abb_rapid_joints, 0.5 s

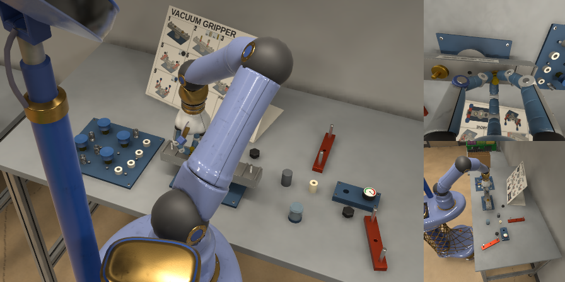R joints -136 -40 -119 120 -48 48 -5, 455 39 114, 2 3 -100, 64 77 3, 11, tips 0 -12 145, 12 7 146, -13 7 146. Torso joints 572. Base. Camera -602 -137 1145, 73 9 -68, 13 -99 1
MoveAbsJ [-135.9,-40.4,-118.8,119.7,-47.8,47.7,-4.5], vmax, fine, tool0;
g_MoveTo 10.8;
Set_thumb [0.0,-11.6,145.1];
Set_index [12.3,6.7,146.2];
Set_middle [-13.0,6.8,146.2];
Set_torso [571.7];
Set_base [0.0,0.0,0.0];

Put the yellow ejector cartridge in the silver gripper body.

MoveAbsJ [-132.7,-37.9,-114.3,118.7,-44.0,51.2,-7.1], vmax, fine, tool0;
g_MoveTo 34.1;
Set_thumb [0.0,-24.9,146.0];
Set_index [21.7,12.9,145.9];
Set_middle [-21.7,13.2,146.2];
